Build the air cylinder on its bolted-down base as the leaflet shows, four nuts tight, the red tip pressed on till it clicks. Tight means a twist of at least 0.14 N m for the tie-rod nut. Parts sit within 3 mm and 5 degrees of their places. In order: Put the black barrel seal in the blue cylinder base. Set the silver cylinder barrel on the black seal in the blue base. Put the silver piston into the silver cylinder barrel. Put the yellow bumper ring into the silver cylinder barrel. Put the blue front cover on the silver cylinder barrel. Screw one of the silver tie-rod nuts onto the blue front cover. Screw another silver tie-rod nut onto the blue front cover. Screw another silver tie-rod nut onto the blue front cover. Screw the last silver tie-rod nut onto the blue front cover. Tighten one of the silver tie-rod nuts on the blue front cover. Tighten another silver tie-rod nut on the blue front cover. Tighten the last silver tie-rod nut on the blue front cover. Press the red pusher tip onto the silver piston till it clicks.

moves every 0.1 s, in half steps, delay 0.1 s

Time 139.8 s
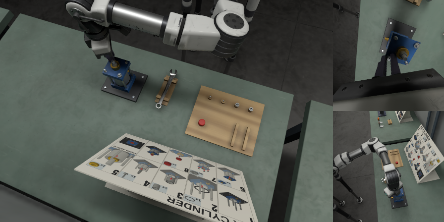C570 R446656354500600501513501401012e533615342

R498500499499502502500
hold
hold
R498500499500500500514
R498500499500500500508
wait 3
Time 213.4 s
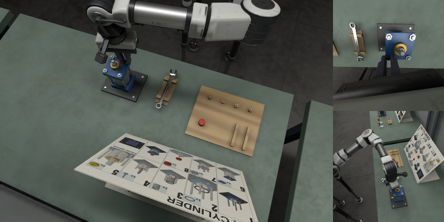C570 R459655349500600500402500521012e548607343

R498500499499612502500
R498500499499614502500
R496500499500614500500e498494501
R496500499500612500500
R496500499499612502500
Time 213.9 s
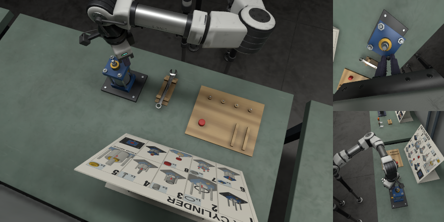C570 R459655349500600500466500594012e548611342

R496500499499614502500e499512498
R496500499499614502500e501488502
R496500501500612500500
R498500501500612500500
R498500501500614500500e500500500
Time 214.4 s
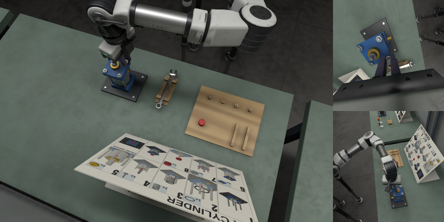C570 R459655349500600500568500573012e548612342

R498500501500614500500e501488502
R498500501500612500500
R498500501502612501500
R498500501502614501500e498494501
R498500501500614500500
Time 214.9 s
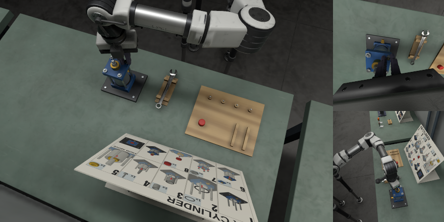C570 R458655349500600500598500481012e548612342

R499500502500612500500e500500500
R499500502500612500500
R499500502500612500500
R499500502500606500500
R500500500500568500500
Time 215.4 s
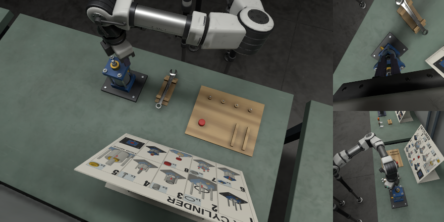C570 R458655349500600500546500411012e547613342

R500500500500528500500
hold
hold
R500500500500500500514
R500500500500500500508
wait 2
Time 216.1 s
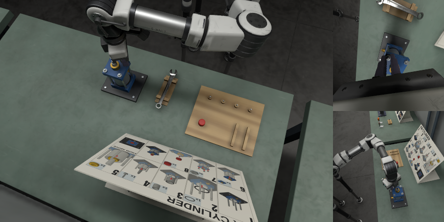C570 R458655349500600500517500401012e547615342

hold
hold
R500500500500492500500
R500500500500454500500
R500500500500414500500
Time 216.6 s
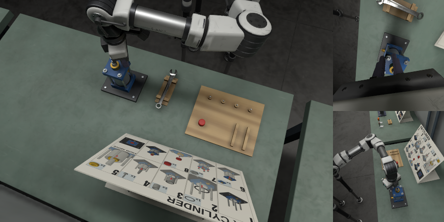C570 R458655349500600500522500402020e547615342

R500500500500392500500
R500500500500388500500
R500500500500388500500
R500500500500388500500
R500500500499386502500
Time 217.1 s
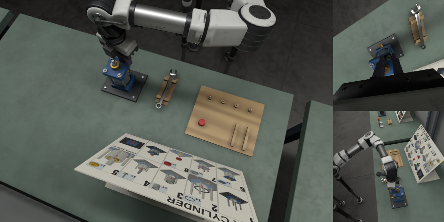C570 R458656349500600500592500461020e548608343

R500500500499386502500
R500500500502388501500
R500498500502388501500
R500500500500386500500
R500500500500386500500
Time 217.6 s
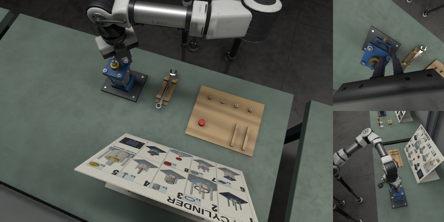C570 R458655349500600500582500557020e549601345

R500500500500388500500e502480507
R500500500499388502500e502504499
R500500500499388502500
R500500500500388500500e500500500
R500498500500388500500e498502499
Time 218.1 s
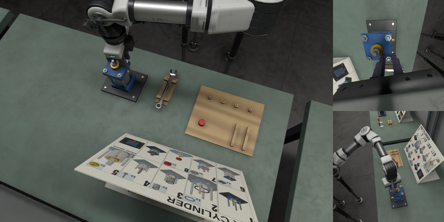C570 R458656349499600500505500600020e549599346

R499500502500386500500
R500500500500386500500e501504498
R500500500500388500500
R500502500502388501500e502500501
R500500500500386500500e501506498
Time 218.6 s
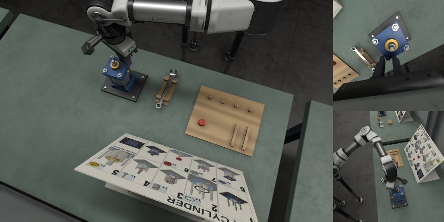C570 R458656349500600500413500550020e549598346

R500500500500386500500
R500500500500388500500e501492502
R500498500500388500500e500500500
R500500500500394500500e500502500
R500500500500432500500
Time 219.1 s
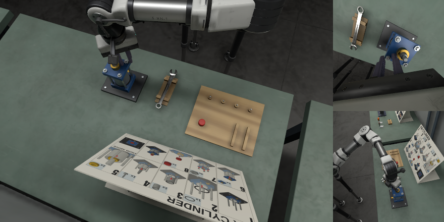C570 R458655349500600500412500453020e549598346

R500500500500474500480
R500500500500496500500
hold
hold
hold
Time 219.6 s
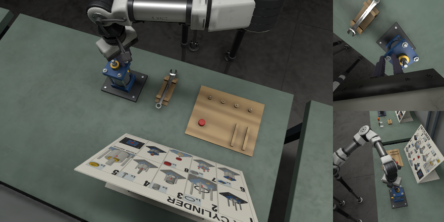C570 R458655349500600500423500436020e549598346

hold
R500500500500508500500
R500500500500544500500
R498500499500586500500
R498500499500608500500
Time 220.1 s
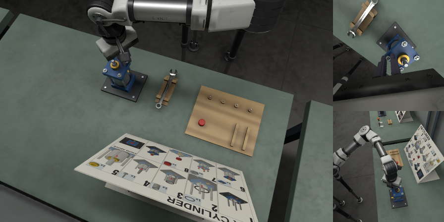C570 R458655349500600500412500453012e549600346

R498500499500612500500
R498500499500612500500
R498500499500614500500
R498500499499614502500e496534491
R498500499499612502500
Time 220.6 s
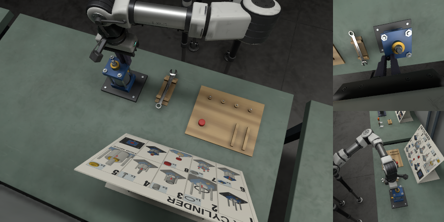C570 R459656349500600500413500549012e548607343

R498500499499612502500
R498500499500614500500
R498500499500614500500e496506499
R498500499500612500500e504494501
R498500499499612502500
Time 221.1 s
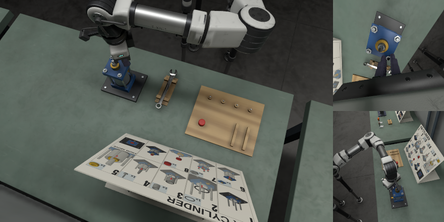C570 R459656349500600500495500600012e548611342

R498500499500612500500
R498500499500614500500e500500500
R498500501500614500500e501488502
R498500501500612500500
R498500501500612500500
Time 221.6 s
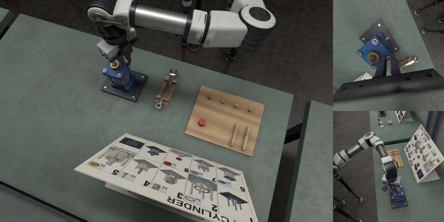C570 R459656349500600500582500558012e548611342

R498500501500614500500e500500500
R498500501500614500500e501488502
R498500501500612500500
R498500499500612500500
R498500501500614500500e499490502
